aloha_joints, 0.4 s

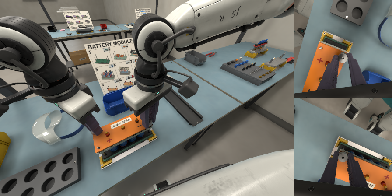R joints 129 28 -110 122 -60 74 56, 324 -82 121, 0 0 -100, -47 89 0, 23. L joints 113 35 -95 120 -70 87 37, 349 101 121, 1 -2 -100, 73 68 -1, 23. Torso joints 305. Base. Camera 148 -24 426, 67 -20 -71, -28 -96 0
[1.979, 0.608, -1.662, 2.089, -1.214, 1.515, 0.639, 0.18, 2.258, 0.486, -1.912, 2.127, -1.041, 1.284, 0.974, 0.18, 0.305, 0.000, 0.000, 0.000]

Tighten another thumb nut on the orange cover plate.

[1.898, 0.615, -1.578, 2.086, -1.249, 1.594, -0.300, 0.09, 2.399, 0.428, -2.066, 2.124, -0.934, 1.158, 1.832, 0.09, 0.306, 0.000, 0.000, 0.000]
